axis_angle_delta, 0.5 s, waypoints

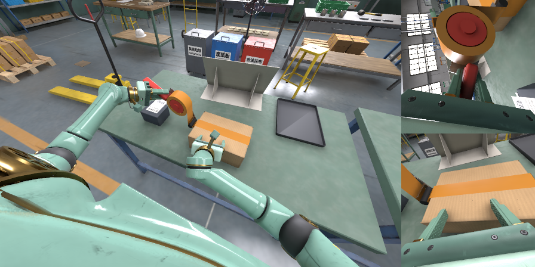R 461 133 879, 85 13 -51, 15 -99 0, 90. L 545 410 977, 74 -60 -29, 0 44 -90, 24. Base. Head 25 52. Camera 136 32 1358, 56 26 -79, 43 -90 0

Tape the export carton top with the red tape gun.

right position: 0.1 -0.1 -0.8; rotation: -0.32 0.95 0.02 1.3
left position: 0.3 -1.9 -2.3; rotation: 1.00 0.01 -0.02 11.4; gripper: 1.1
base: 0.0 0.0 0.0
head: -0.6 0.0
